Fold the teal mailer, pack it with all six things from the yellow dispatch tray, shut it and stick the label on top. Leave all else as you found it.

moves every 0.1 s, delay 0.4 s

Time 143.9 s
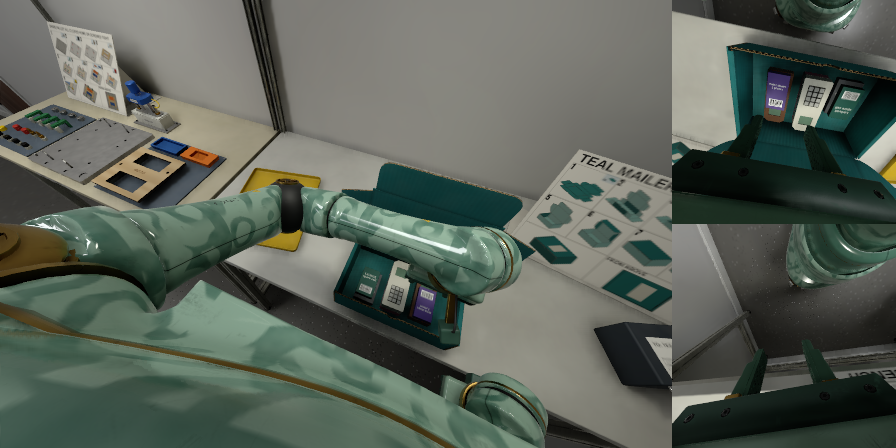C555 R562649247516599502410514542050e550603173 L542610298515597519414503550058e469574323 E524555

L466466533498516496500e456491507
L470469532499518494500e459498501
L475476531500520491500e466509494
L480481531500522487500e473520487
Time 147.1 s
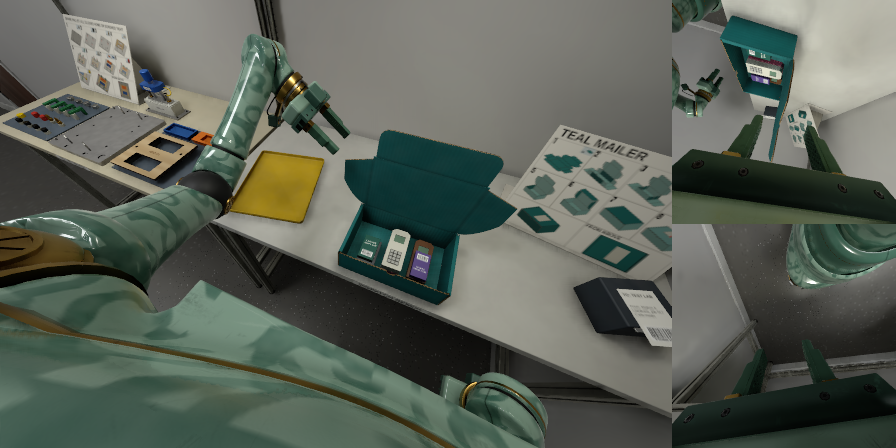C555 R562649247517599502410514542050e550603173 L502582367570563467540504592058e437579325 E524555

hold
L500499499
R500495500e500496500 L500494499e483486503
R500487500e499489500 L500486499e469468506
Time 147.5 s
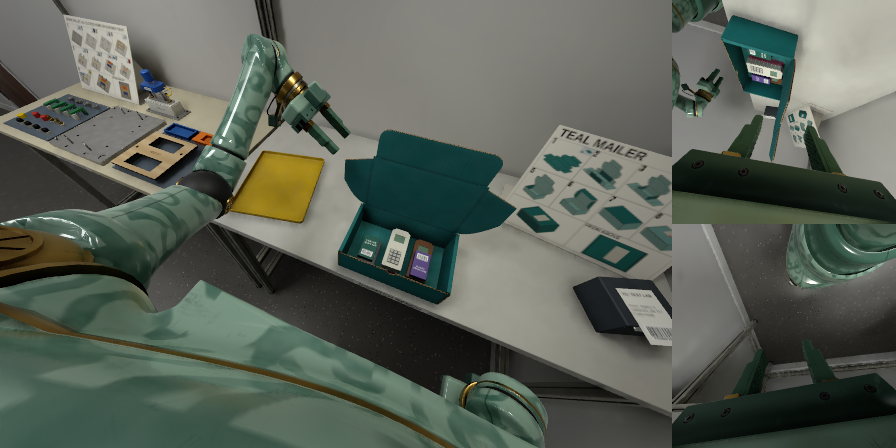C555 R562649247517599502410514542050e550603173 L502582367570563467540503592058e437579325 E524555

R500480500e498483500 L499479499e470458505
R500478499e498481500 L499477499e479459503
R500480499e499481500 L500480500e486464502
R500486500e500485500 L500487501e490472501
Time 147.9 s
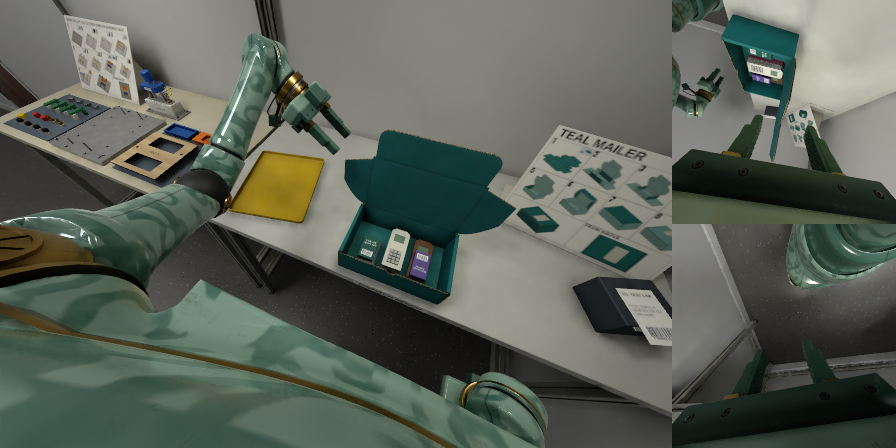C555 R562649247516599502410514542050e550602174 L503581367570563467540504592058e430573327 E524555

Le493485501
hold
hold
hold
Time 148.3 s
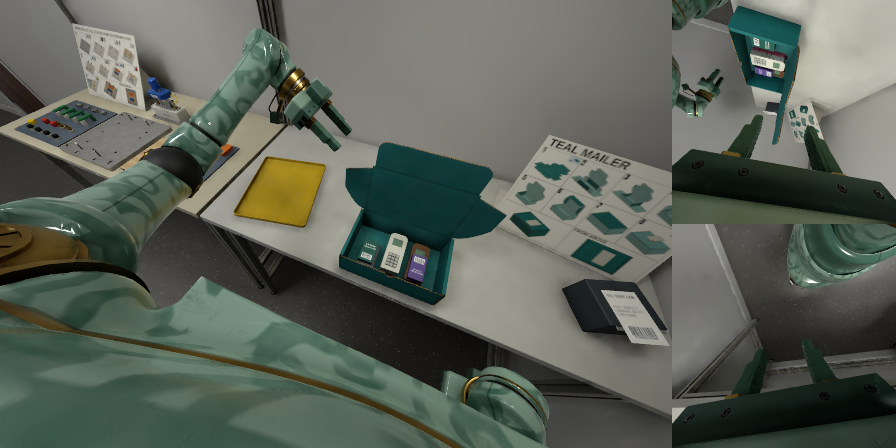C555 R563649249517599502410514542050e550603176 L504581369570563467540503592058e424566330 E524555

hold
E497499
E479497
E450494
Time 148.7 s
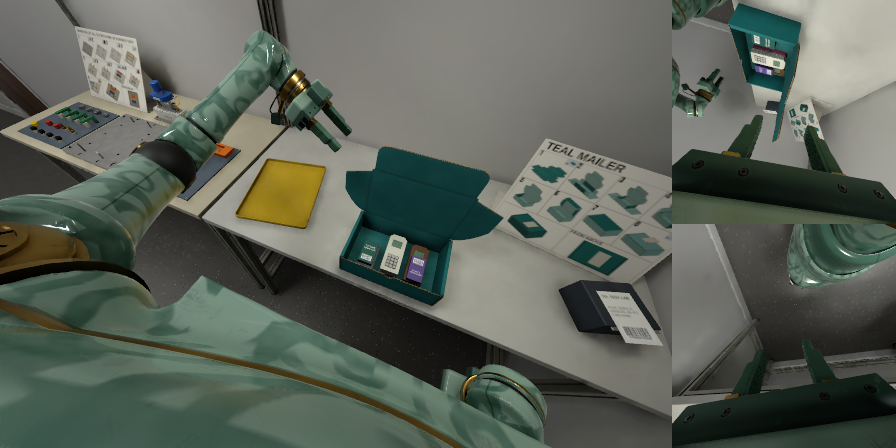C555 R563649249517599502410514542050e550604176 L503582369570563467540503592058e424566331 E524555

E424491
E415490
E429492
hold
hold
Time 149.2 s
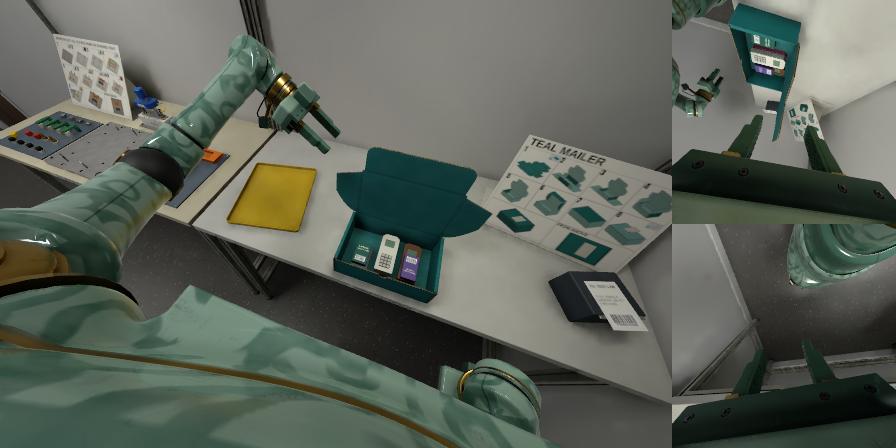C554 R561650257516599504406514531050e557604183 L487582369574563476528503596058e412567320 E517554

hold
hold
hold
hold
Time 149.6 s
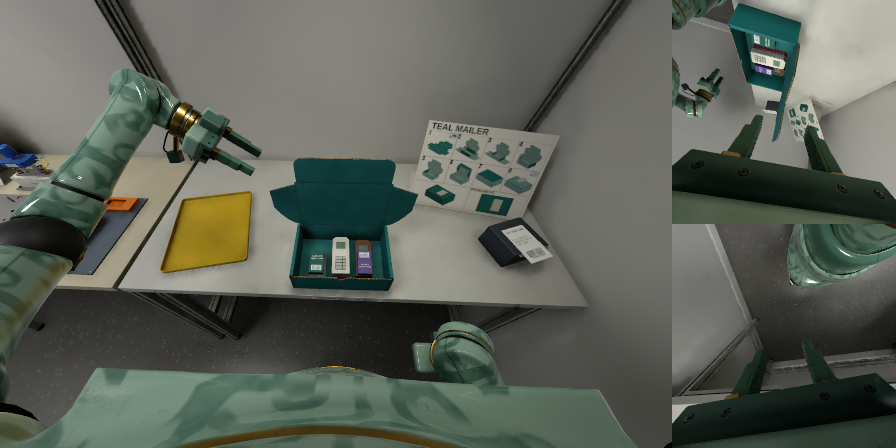C552 R552650273514599509401514503050e570605201 L450582360578563498500503600058e392567293 E500552

hold
R498499527500493502500 L500508499501500500492
R497499554500486503500 L500516499
R496498564500483504500e496519561 L501519500501500500500
R496498564500483504500e501512563 L501519500
R497498563500483504500e503506563 L500518498502499500500
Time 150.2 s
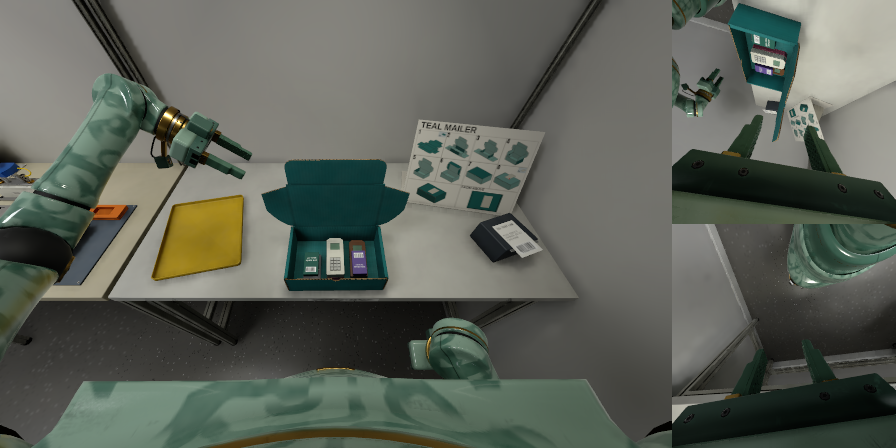C552 R552650275514599509401514500050e569607206 L449583359578563499499503600057e391568291 E500552

R497497563500483504500e505501563 L500516497
R497496562500483504500 L501514498501500500500
R497494562501483504500 L501512500
R498484555501482505500 L502511500501500500500
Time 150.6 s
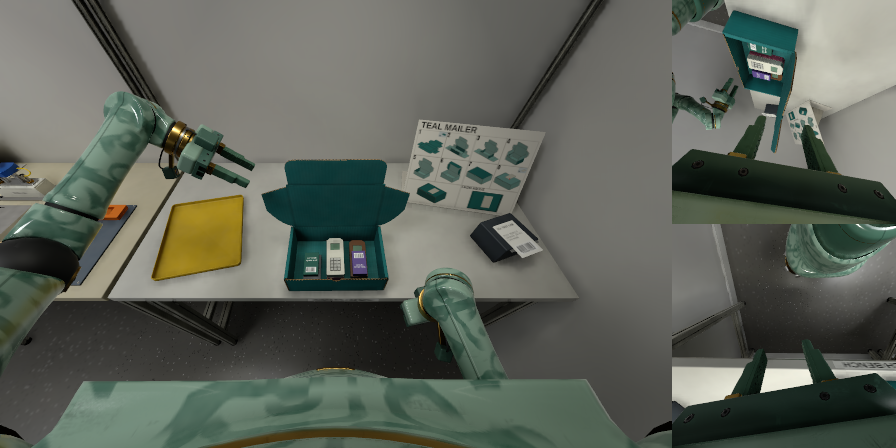C552 R550650303505599511403508475050e568613234 L449591359578563500499501600050e392573288 E500552

R499471546501482505500 L502511499
R500457538502481504500 L502512498
R501449531503481504500 L503513499
R502445529502481505500e516473540 L504512500
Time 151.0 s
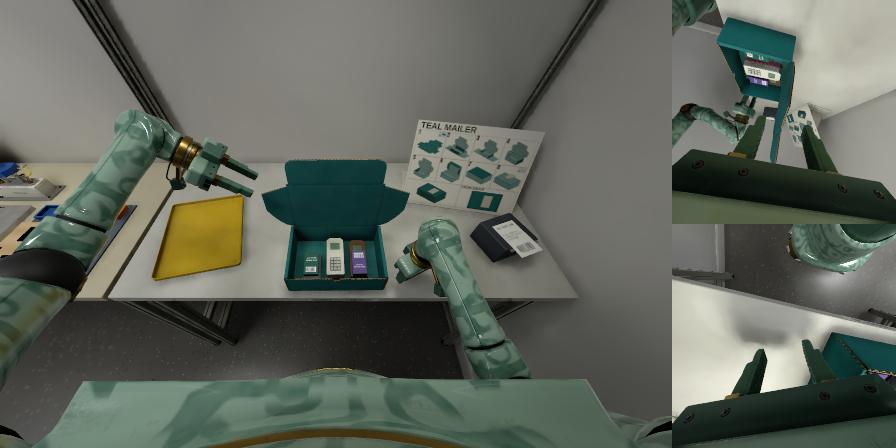C552 R549647330496599510413502451050e570609259 L449597358578563501498500600050e393576287 E500552

R502446527502480505500e533462542 L503511500
R501451523502480504500e536458537 L503510500
R498457518502479505500e528461530 L503510499
R494464513503475507500e515470522 L502511499
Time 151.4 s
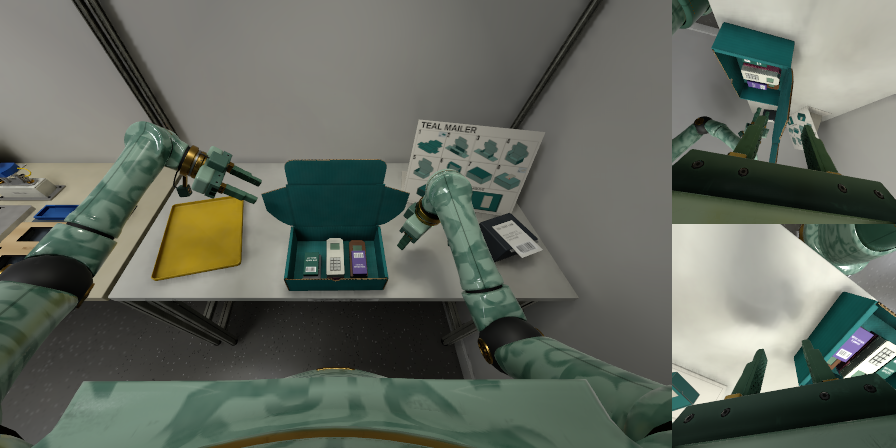C552 R549627347486599510431498428050e573600279 L450603358578563502498499600050e395578286 E500552

R491469509504472508500e508476516 L502510500
R490477506505472508500e502484512 L503509500
R489487503504475508500e495493508 L503508500
R491504501503483505500e489504502 L502507500
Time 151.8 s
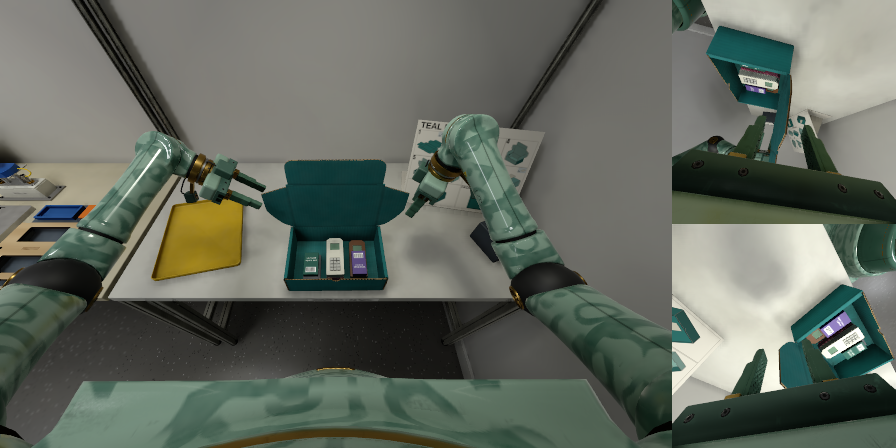C552 R549606357476597507459496409050e585583292 L452608358578563502499499600050e396580286 E500552

R494519500502492502500 L501505500
R495529499 L501505499
R496531499 L502505499
R497527500 L502505500
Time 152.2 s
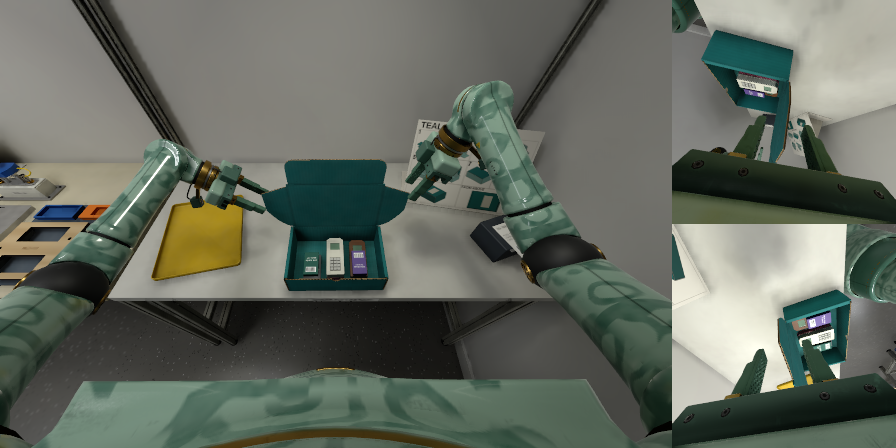C552 R544598359464593501498500400050e583579296 L453612358578563502499499600050e398582286 E500552

R497521500e489511494 L502505500
R499511499 L501503499
hold
hold
